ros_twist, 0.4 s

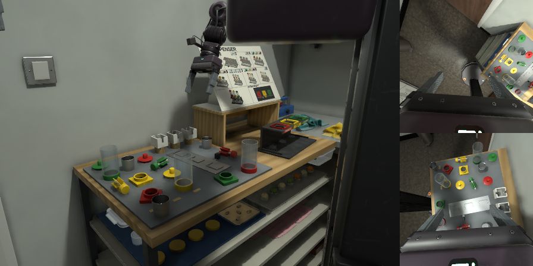R 364 -418 274, 17 42 -89, 86 -51 -7, 110. L 519 201 458, 0 0 -100, 0 -100 0, 110. Base. Camera 27 487 411, 33 -90 -30, -94 -34 -1

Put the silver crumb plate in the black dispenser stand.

right_twist: {linear: {x: -0.119, y: -0.044, z: -0.113}, angular: {x: -0.06, y: -0.11, z: 0.19}}
right_gripper: {position: 0.110}
left_twist: {linear: {x: 0.000, y: 0.000, z: 0.000}, angular: {x: 0.00, y: 0.00, z: 0.00}}
left_gripper: {position: 0.110}
cmd_vel: {linear: {x: 0.000, y: 0.000}, angular: {z: 0.000}}
